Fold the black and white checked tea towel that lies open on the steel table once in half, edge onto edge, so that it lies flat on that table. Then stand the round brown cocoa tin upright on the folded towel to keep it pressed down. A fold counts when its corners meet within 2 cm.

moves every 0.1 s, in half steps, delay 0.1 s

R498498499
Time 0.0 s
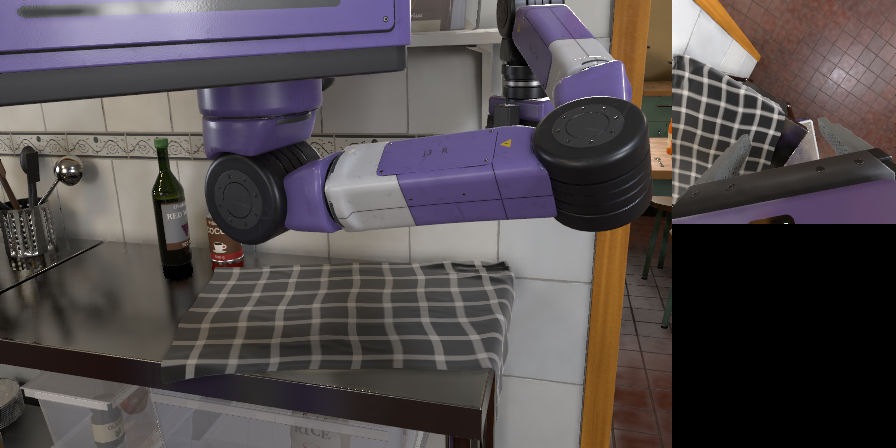C518 R568569475500600500544500410110e563537399

R498504499
R498518499e500518500
R498532501e500534500
R499542502e500544500
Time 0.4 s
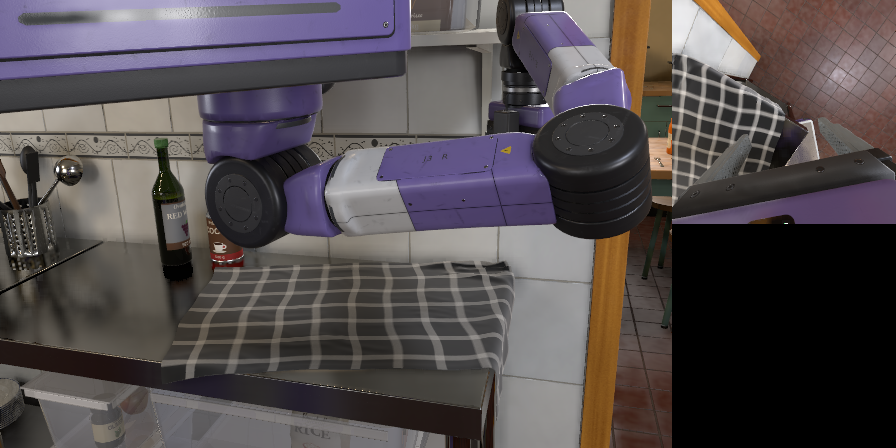C518 R568572475500600500544500410110e563539398

R500540500e500544500
R498532499e499538502
R498516499
hold
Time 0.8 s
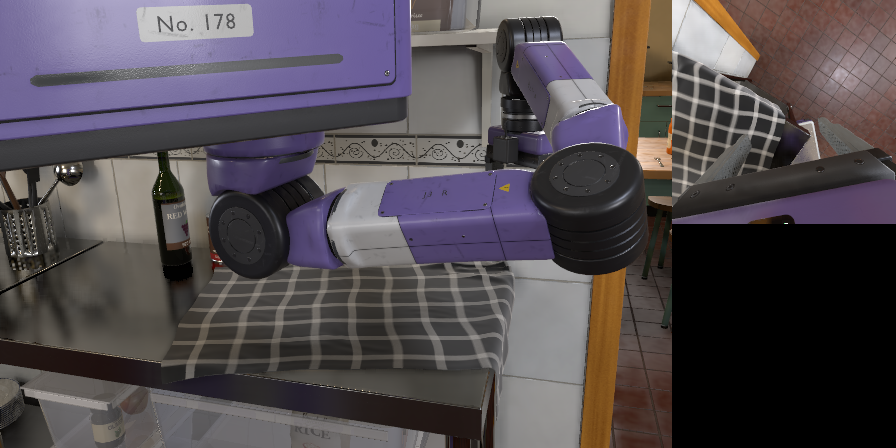C518 R568581475500600500544500410110e563548399

hold
hold
hold
R498500501
R491512510500496500500e498492499
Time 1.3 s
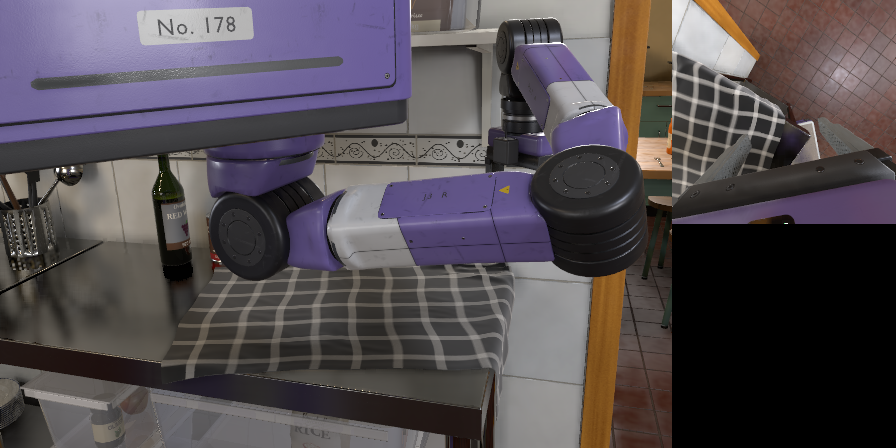C518 R568581475500600500544500410110e563549399

R484526522501492502500e496482499
R474548536502488507500e496474501
R464566550504484507500e499472510
R450566561506484508500e513494530
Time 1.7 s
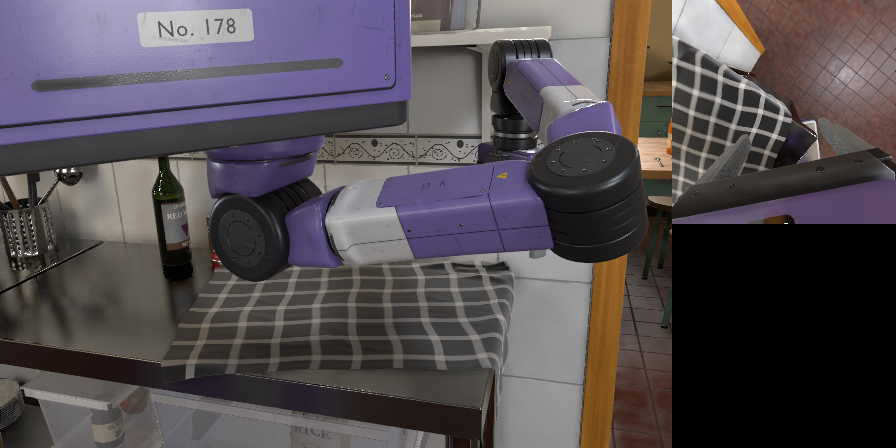C518 R564589481496600501550502414110e562545399

R442556569506484508500e526518550
R434544575506484508500
R430532576507482506500
R426522575509476505500
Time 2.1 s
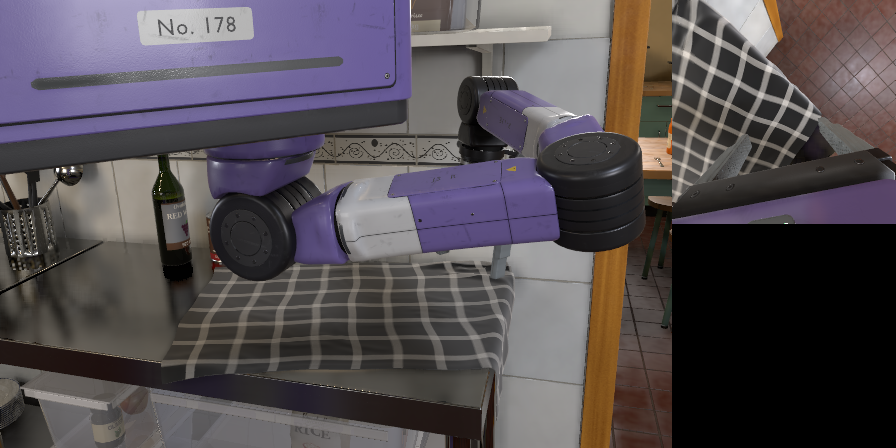C518 R551601497491599503561508421110e567547409

R425514577514470504500
R425510577514470504500
R423508579514470504500
R420504580514472504500
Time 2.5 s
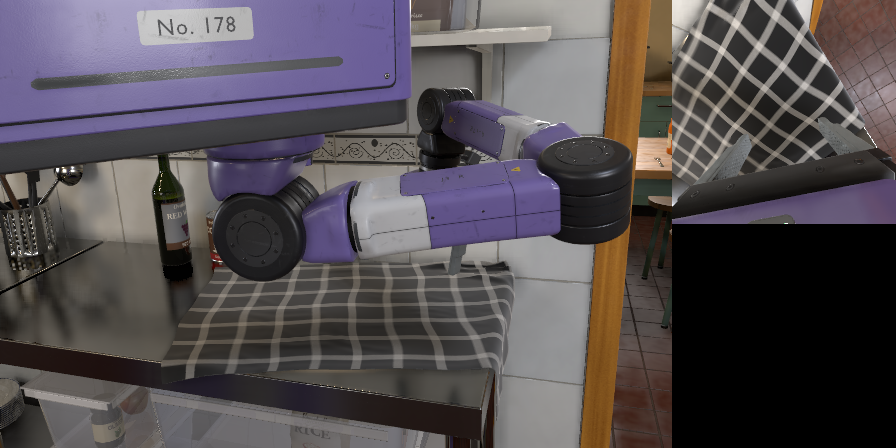C518 R534605514486599509576516437110e572551427

R419502578512474503500
R419500578512474503500
R421498578512474503500
R421498576512476503500
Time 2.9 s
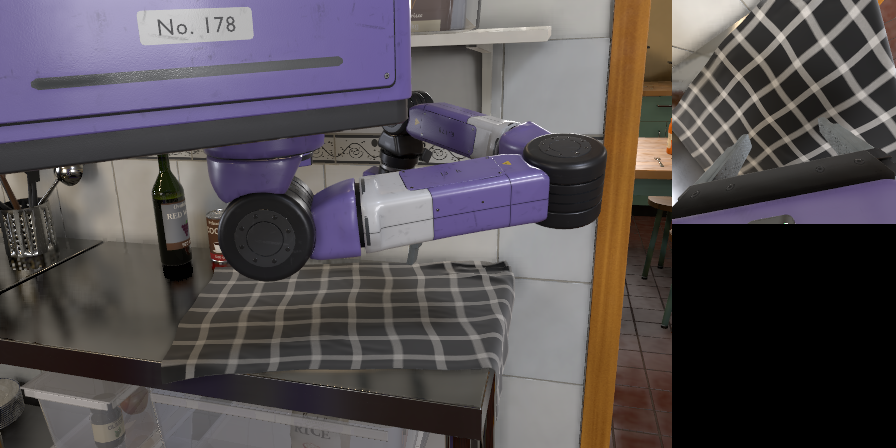C518 R517606532482597514587523456110e573554448

R420498576514474504500
R420498576514474504500
R418498575512474503500
R418496573512476501500
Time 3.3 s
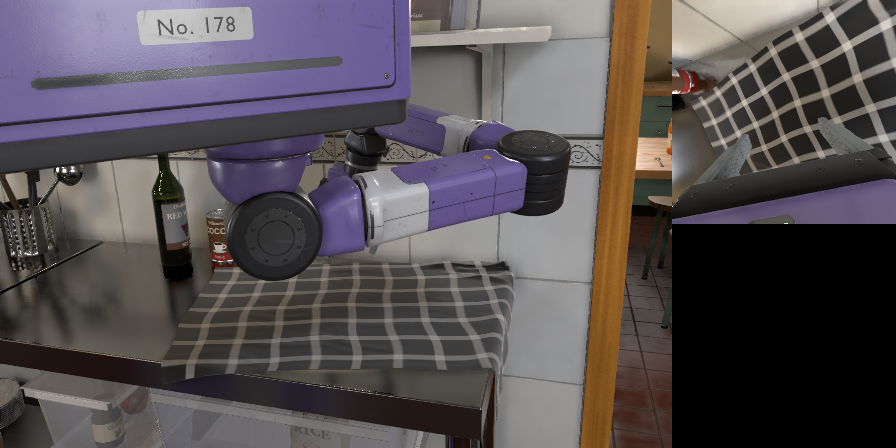C518 R499606549476595518593528476110e569556470

R420496574513478499500
R420496574511480497500
R420496574512484493500
R420494574513488489500
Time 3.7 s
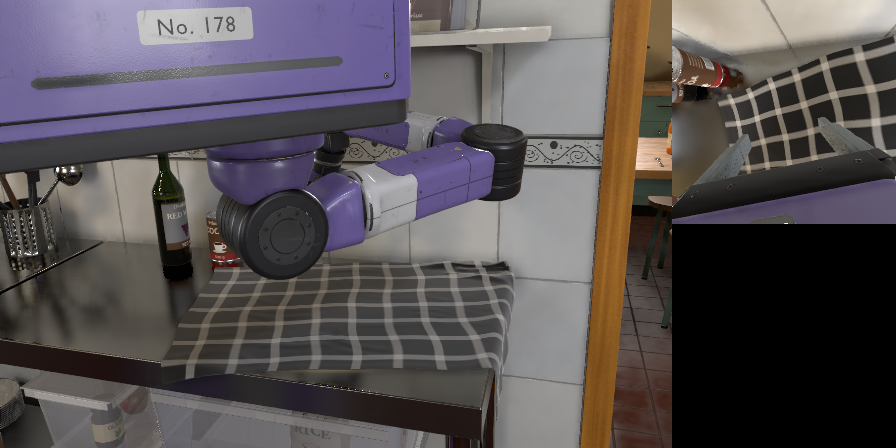C518 R480606566474594521596527495110e560556491

R422494572513488489496
R421494572513488489500
R421492572513488489500
R421492572513486489500
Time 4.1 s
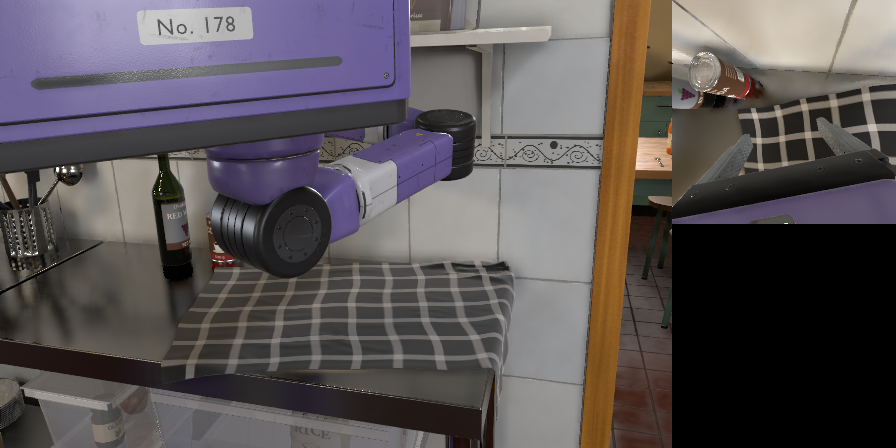C518 R462605583480594527598519506106e545551509

R421492572513486489500
R421492570514488487500
R425492565513488489503e417494546
R454492539510492494500e448526532
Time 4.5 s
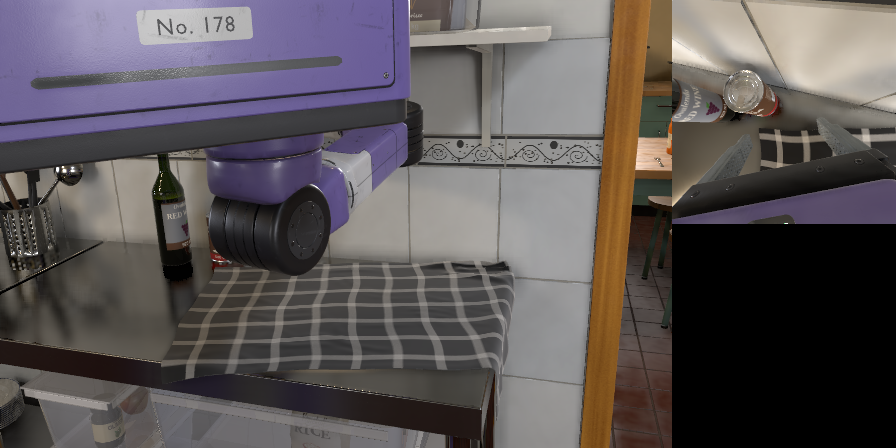C518 R444605599485593533598509518106e525548524

R488494513e484550514
Re498558506
R501498496502500501495e492562508
R501496498
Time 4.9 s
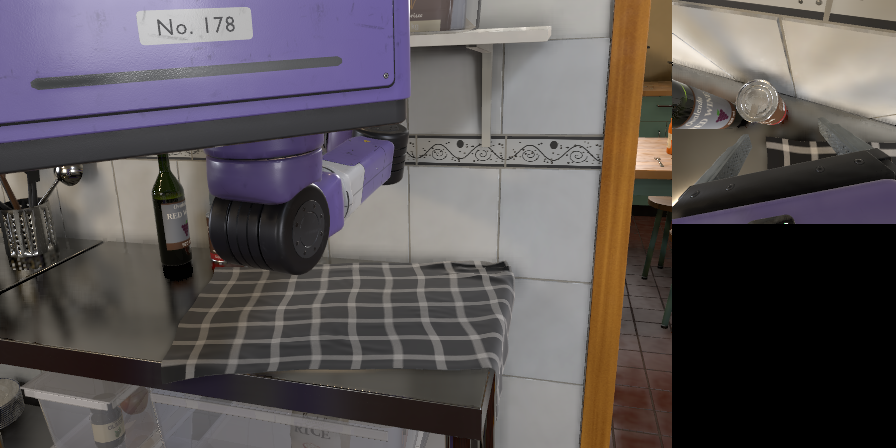C518 R441604602485592536598507521109e518557528

Re481556507
R484496514503498497500
R451494543508492492500
R438492552509490490500
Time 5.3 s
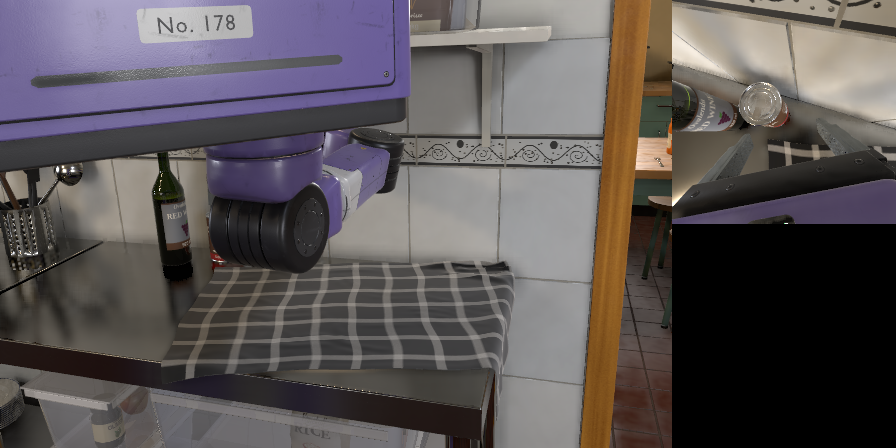C518 R438604605486592537597505523104e516561529

R501496498500500500500
R496492499502498501503
hold
hold
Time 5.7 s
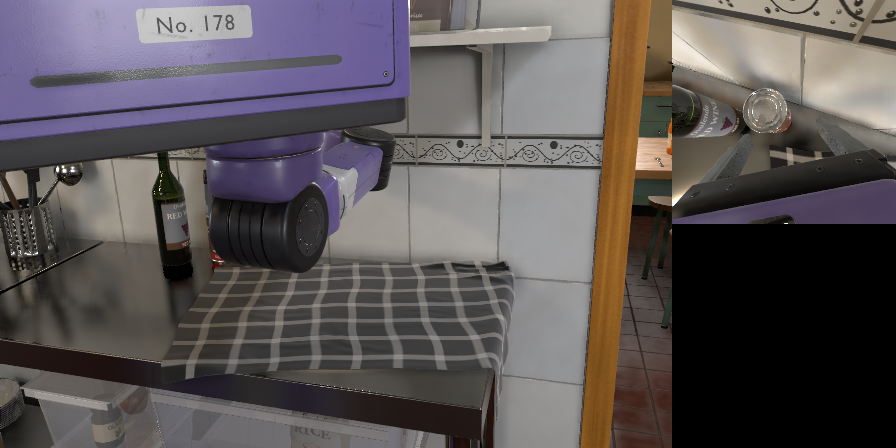C518 R437605607487592538597505524104e512560531

R497494497500500500497
hold
hold
hold
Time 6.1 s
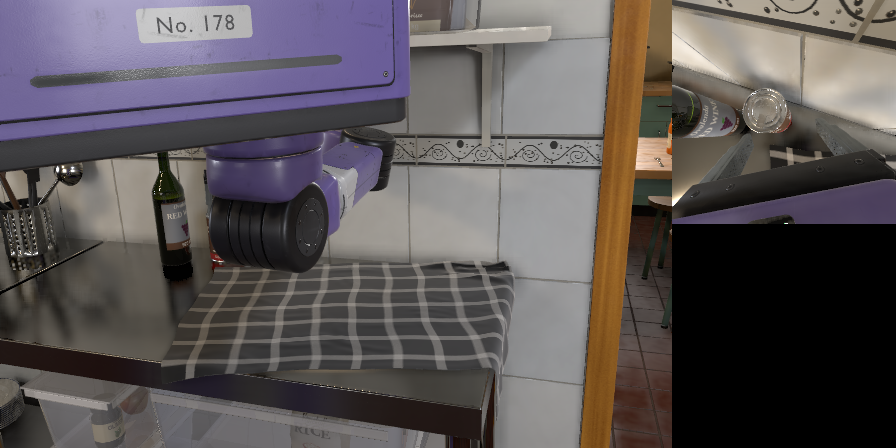C518 R437605607487592538597505523102e512560531

Re500494500
Re500490500
R499500498e500488500
Re502488499
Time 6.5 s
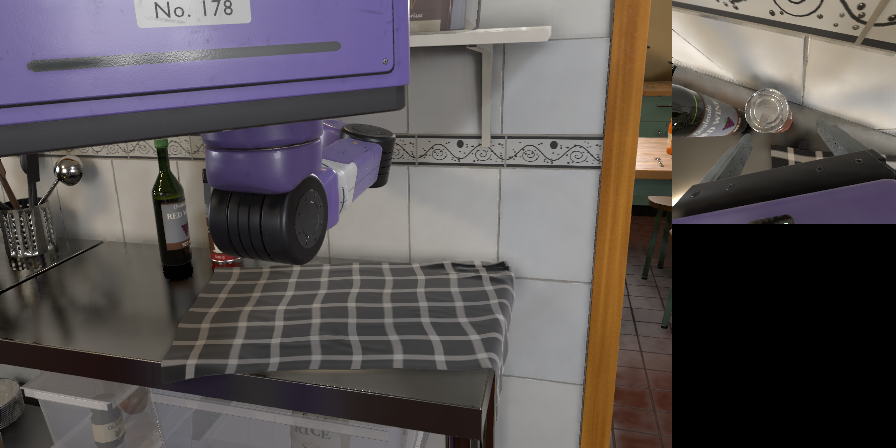C518 R436604607486592538597505524102e512559531

Re505486497
Re503486497
Re503484497
Re503482497
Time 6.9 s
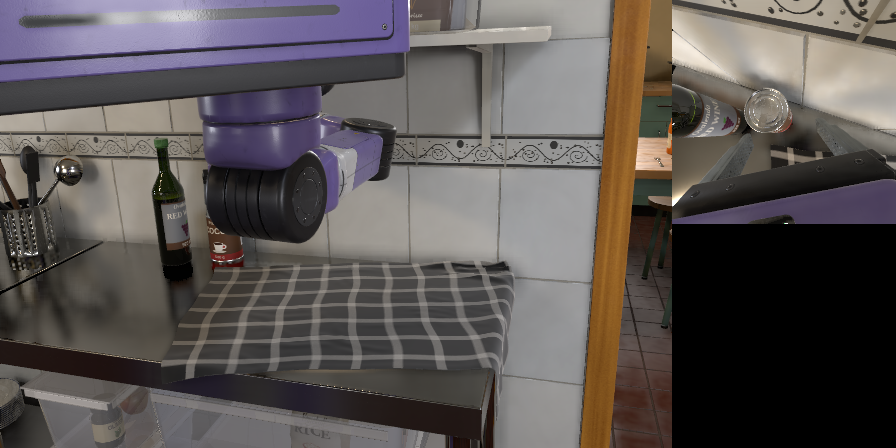C518 R436604607487592538597505524102e513556531

Re503484497
Re503484497
Re501484498
Re501484498
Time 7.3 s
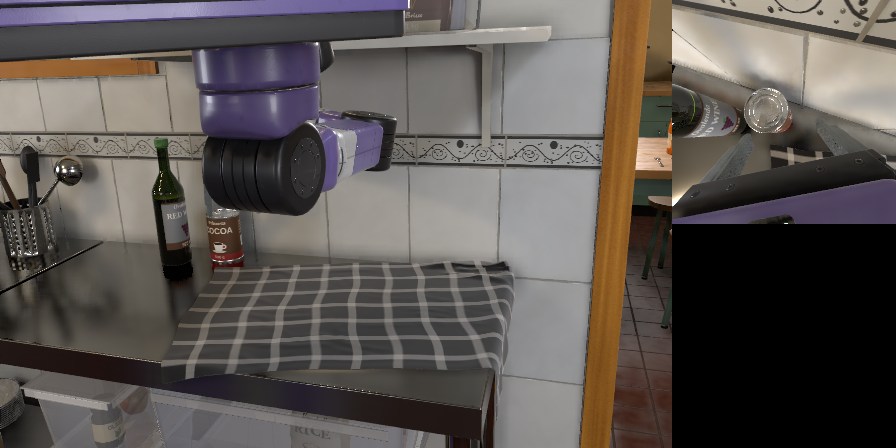C518 R436605607486592538597505524102e513552530

Re501486498
R501496498e501488496
Re501486496
Re501488498
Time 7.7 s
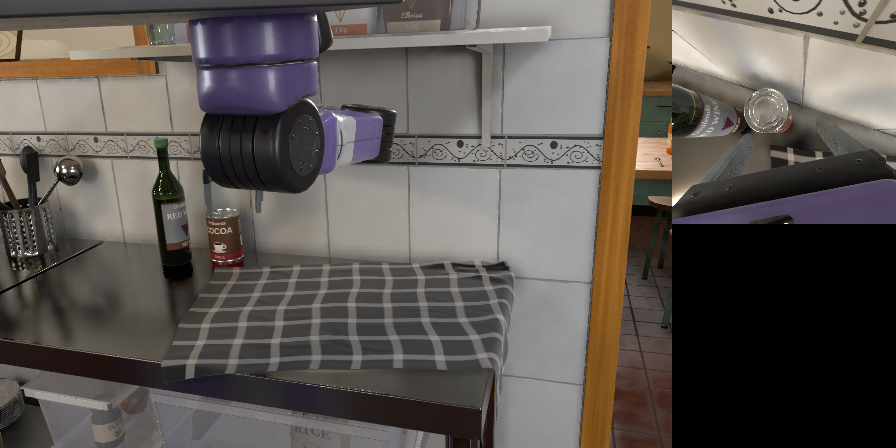C518 R436604607487592538597505524102e513549530

R501496496e501494498
hold
hold
hold
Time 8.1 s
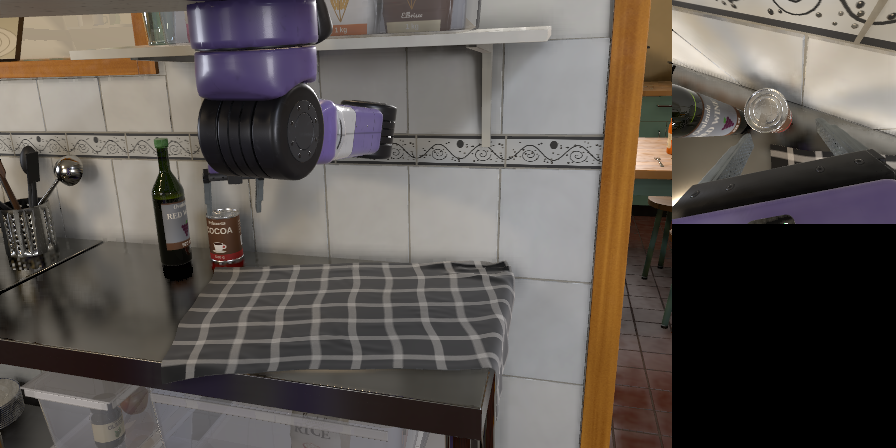C518 R436604607487592538597505524102e513547529

hold
hold
Re495526497
Re489550493
Re483554493
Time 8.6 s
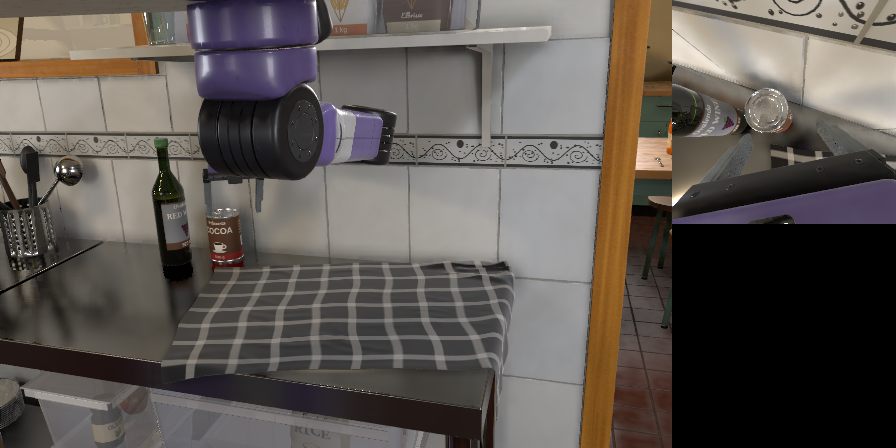C518 R436604607486592538597505524102e513549529

Re481552493
Re477552492
Re483538493
hold
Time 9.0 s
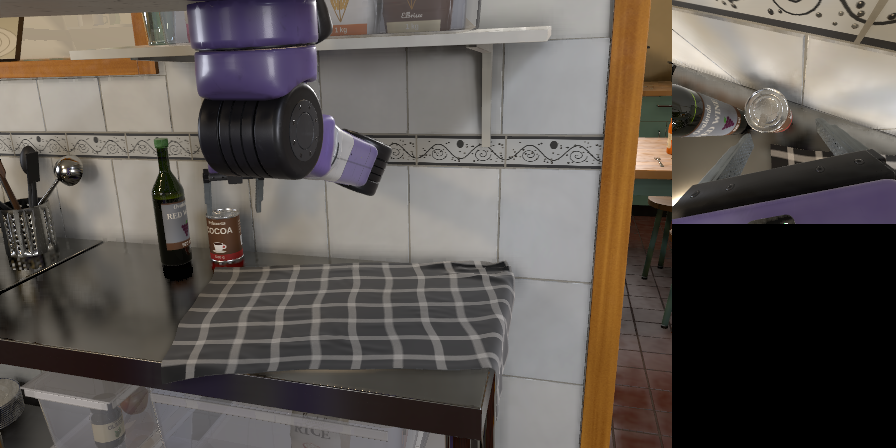C518 R436604607486592537597505524102e509561527

hold
hold
R488496505502502499500
R478498513503504497500
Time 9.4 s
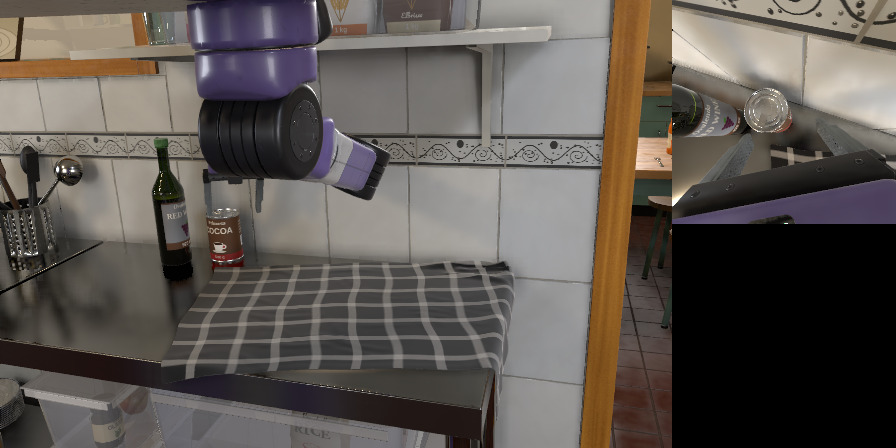C518 R436604607487592538597504523102e508563527

R465502522505506495500
R459508530506506493500
R467520529505504495500
R484532521502502499500e470514502
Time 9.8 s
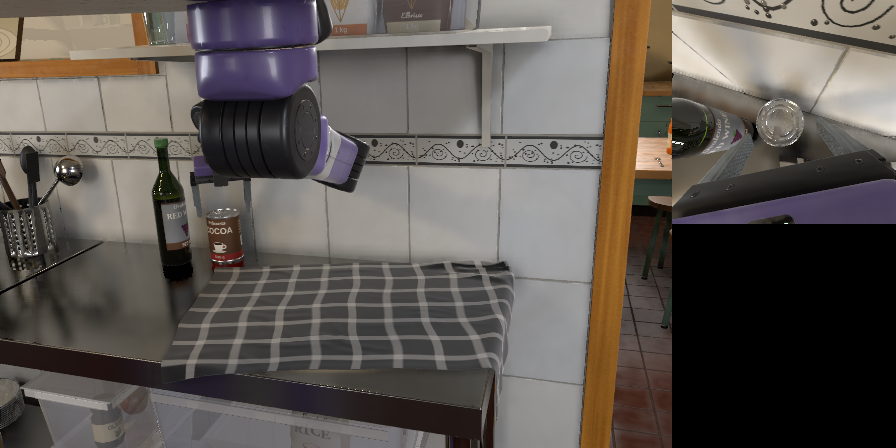C518 R428606613492591541598500520102e499560530

R493538517
R493540517
R495540517
R496540515
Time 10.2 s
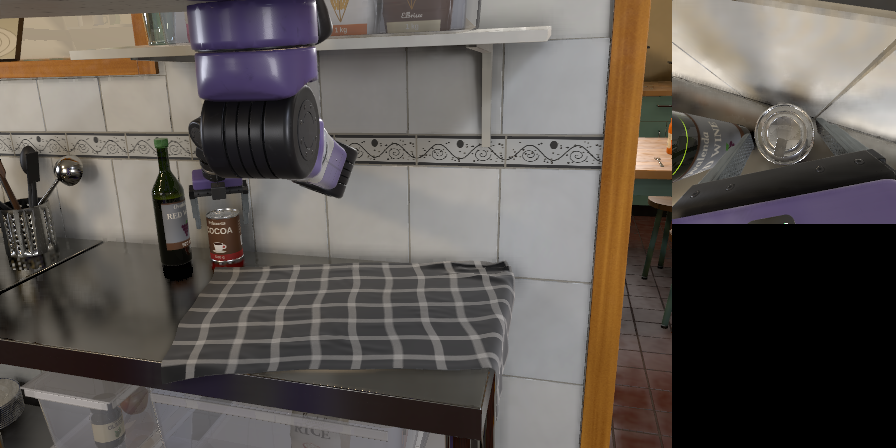C518 R427614617492591541598500519102e494563531

R499534512
R500524508
R499510504
hold
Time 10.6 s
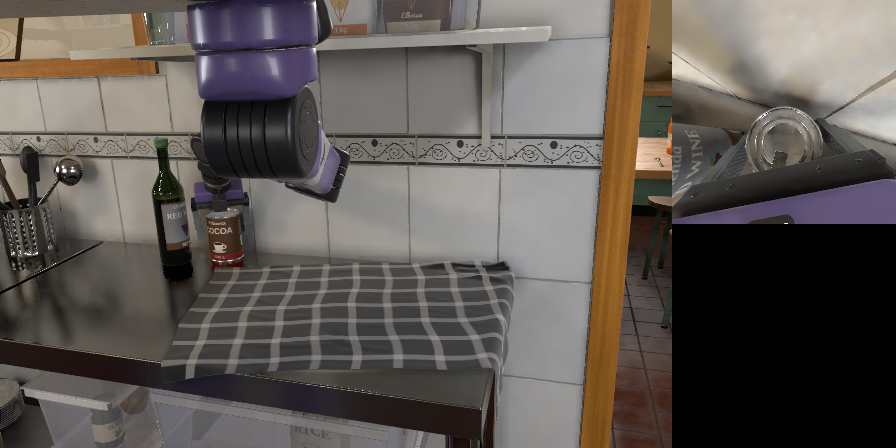C518 R426623620492591541598500519102e491565530

hold
R501496498500500500464
hold
hold
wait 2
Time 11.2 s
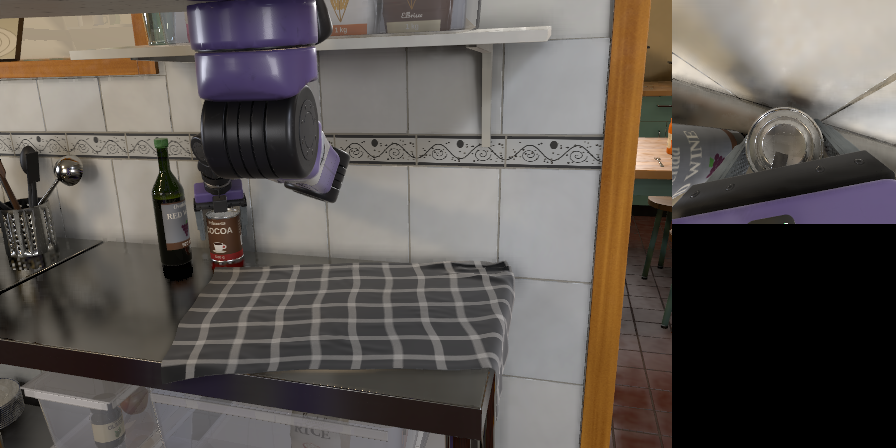C518 R426623620492591541598500519090e490565530

hold
hold
R499486496
R500476492
R500460484
